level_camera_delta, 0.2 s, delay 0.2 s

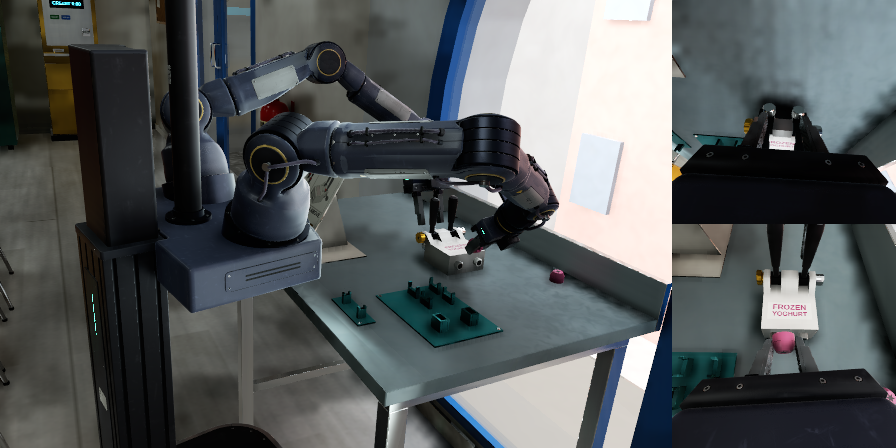R 340 477 1223, -27 72 64, 86 -11 49, 31. L 263 482 1410, 16 92 -35, 90 1 43, 46. Base. Camera 563, 1 34 94, 100 -4 0

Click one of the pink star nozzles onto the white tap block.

R490552489497508512469 L506541492500500499500 B500500500
